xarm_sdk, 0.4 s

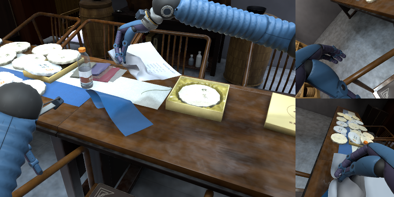R 701 -515 301, 18 38 -91, 94 -34 5, 0, tips 5 37 142, 21 36 139, 5 50 146, -11 45 136. L 776 -97 181, 0 0 -100, -100 0 0, 116, tips 15 27 139, 23 -111 142, 6 -111 142, -11 -111 137. Camera 312 160 652, 33 -77 -55, -92 -39 0
right.set_servo_cartesian([701.0, -514.7, 300.8, 177.1, -24.9, 71.5])
right.set_gripper_position(0)
right.move_thumb(5.2, 36.9, 142.5)
right.move_index(20.8, 36.4, 139.0)
right.move_middle(4.8, 50.4, 146.1)
right.move_ring(-10.8, 45.2, 136.0)
left.set_servo_cartesian([776.2, -96.6, 181.0, 179.9, 0.1, -90.0])
left.set_gripper_position(850)
left.move_thumb(15.1, 26.8, 138.8)
left.move_index(23.1, -110.9, 142.2)
left.move_middle(6.0, -110.8, 142.1)
left.move_ring(-10.5, -111.5, 137.5)

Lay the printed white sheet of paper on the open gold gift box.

right.set_servo_cartesian([635.1, -577.3, 268.7, 176.7, -14.6, 78.1])
right.move_thumb(16.6, 70.5, 136.7)
right.move_index(18.7, 28.2, 133.3)
right.move_middle(5.4, 32.1, 136.4)
right.move_ring(-10.5, 43.8, 135.6)
left.set_servo_cartesian([776.2, -96.7, 180.9, 179.9, 0.1, -90.0])
